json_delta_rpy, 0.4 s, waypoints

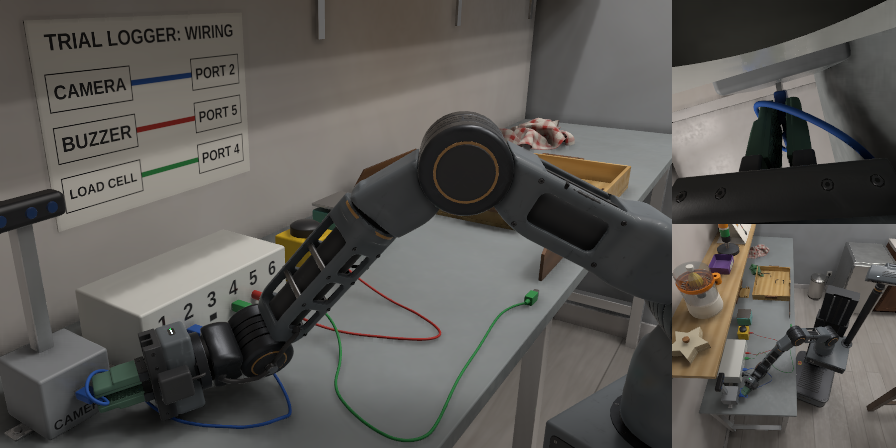R 613 -392 50, 98 -18 -11, -9 9 -99, 9. Base. Camera 752 267 481, -54 -77 -34, -81 58 0

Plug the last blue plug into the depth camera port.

{"arm": {"position": {"x": 3.5, "y": -10.5, "z": -1.0}, "rotation": {"roll": 0.1, "pitch": 0.1, "yaw": -0.4}, "grip": 0.00}}
